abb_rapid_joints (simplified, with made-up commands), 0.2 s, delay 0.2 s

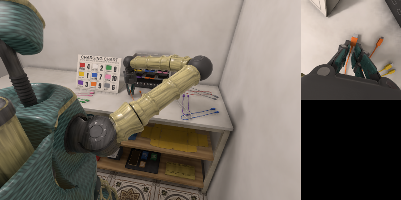R joints 119 47 64 116 102 73 -143, 676 -168 805, 10 5 -99, 45 -89 0, 15. Torso joints 405. Base. Camera -329 -453 1392, 84 11 -54, 15 -99 3
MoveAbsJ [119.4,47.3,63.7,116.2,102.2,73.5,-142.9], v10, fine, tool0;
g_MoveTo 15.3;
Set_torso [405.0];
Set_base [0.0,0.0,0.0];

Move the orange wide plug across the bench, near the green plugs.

MoveAbsJ [118.5,44.6,67.2,122.1,104.1,72.4,-159.0], v300, fine, tool0;
g_MoveTo 10.5;
